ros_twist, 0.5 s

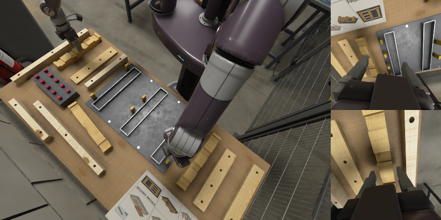R 474 -427 65, 0 0 -100, 23 -97 0, 60. L 409 351 217, 0 0 -100, -21 -98 0, 94. Base. Camera 501 357 768, -27 -24 -93, -79 60 7

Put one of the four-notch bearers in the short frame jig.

right_twist: {linear: {x: 0.001, y: 0.000, z: -0.047}, angular: {x: 0.00, y: 0.00, z: 0.00}}
right_gripper: {position: 0.060}
left_twist: {linear: {x: 0.000, y: 0.000, z: 0.000}, angular: {x: 0.00, y: 0.00, z: 0.00}}
left_gripper: {position: 0.094}
cmd_vel: {linear: {x: 0.000, y: 0.000}, angular: {z: 0.000}}
